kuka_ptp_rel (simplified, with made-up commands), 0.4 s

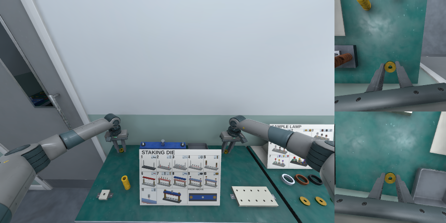R joints 71 48 -87 75 -100 76 -153, 671 -418 871, 0 0 -100, 0 100 0, 33. L joints 65 40 -75 80 72 -85 46, 676 312 883, 0 0 -100, -14 99 0, 33. Torso joints 806. Base. Camera 146 -1 1552, 84 -1 -55, -1 -100 0

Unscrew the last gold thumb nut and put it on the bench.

R: PTP_REL {A1 -2.39, A2 -1.47, A3 -0.31, A4 -2.89, A5 -0.70, A6 -2.72, A7 -1.06}
R: GRIP(27.1)
L: PTP_REL {A1 -2.68, A2 -1.19, A3 -0.75, A4 -3.10, A5 -1.53, A6 3.74, A7 -7.08}
L: GRIP(26.9)
